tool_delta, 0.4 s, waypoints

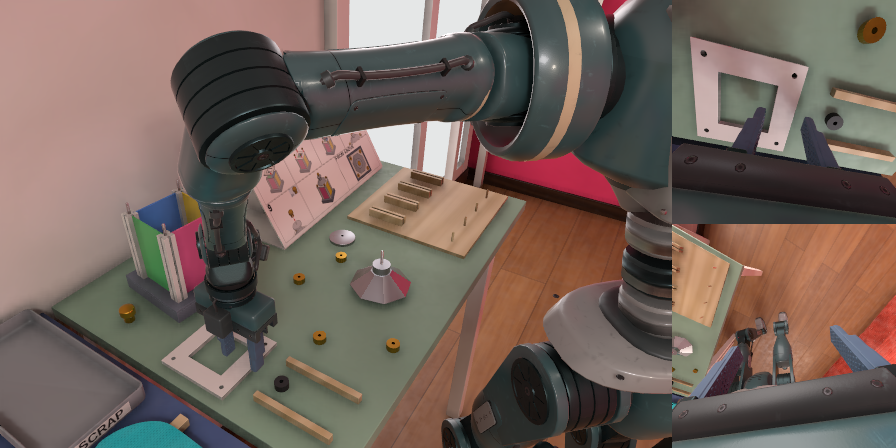R 580 231 910, 0 100 0, 99 0 15, 110. L -141 590 536, 0 100 0, 84 0 -54, 46. Base. Camera 614, 0 55 83, 100 0 0

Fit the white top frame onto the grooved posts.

R500500501 L501500505500500500502 B500500500
